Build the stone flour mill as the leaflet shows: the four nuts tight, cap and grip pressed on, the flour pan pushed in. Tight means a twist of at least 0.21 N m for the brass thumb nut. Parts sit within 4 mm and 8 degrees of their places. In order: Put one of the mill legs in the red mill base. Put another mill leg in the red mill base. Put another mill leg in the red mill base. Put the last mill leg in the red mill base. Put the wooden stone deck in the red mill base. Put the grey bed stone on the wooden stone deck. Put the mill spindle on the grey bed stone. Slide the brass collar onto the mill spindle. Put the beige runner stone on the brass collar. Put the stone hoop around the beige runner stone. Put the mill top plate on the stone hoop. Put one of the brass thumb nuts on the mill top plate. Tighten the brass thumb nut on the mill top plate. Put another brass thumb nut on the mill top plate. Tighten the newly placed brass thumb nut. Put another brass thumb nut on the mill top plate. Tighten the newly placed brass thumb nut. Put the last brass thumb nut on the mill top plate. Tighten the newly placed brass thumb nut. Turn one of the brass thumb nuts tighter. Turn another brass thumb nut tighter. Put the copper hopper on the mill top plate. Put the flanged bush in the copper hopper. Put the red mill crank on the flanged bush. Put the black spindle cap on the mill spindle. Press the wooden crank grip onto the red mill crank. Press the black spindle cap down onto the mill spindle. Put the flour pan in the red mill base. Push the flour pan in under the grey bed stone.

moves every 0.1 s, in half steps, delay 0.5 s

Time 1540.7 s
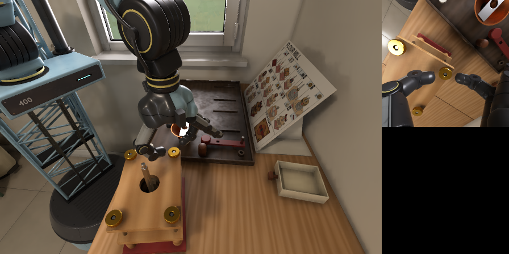C540 R482580327500600500585500553038t500468658i530623659m500529660r470622659e407434370

R500508500
R499508498
R499508498
R500506500
R500506500
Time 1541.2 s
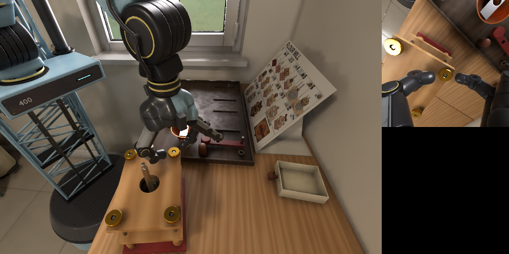C540 R482583326500600499585500553038t500468658i530623659m500529660r470622659e409435370

hold
hold
hold
Rt500502500i500502498m500499500r500503498
Rt500505500m500496500
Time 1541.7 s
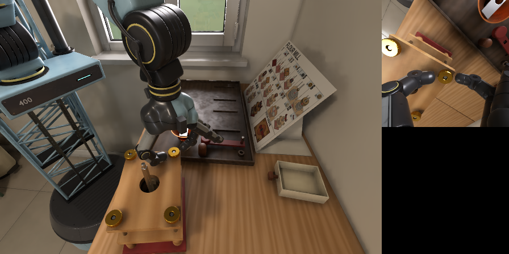C540 R482585326500600499585500553038t500468658i530623659m500529660r470622659e410436369

Rt500505500
Rt500504500m500496500
Rt500503500m500496500
Rt500503500m500496500
Rt500503500m500496501
Rt500499500m500499500
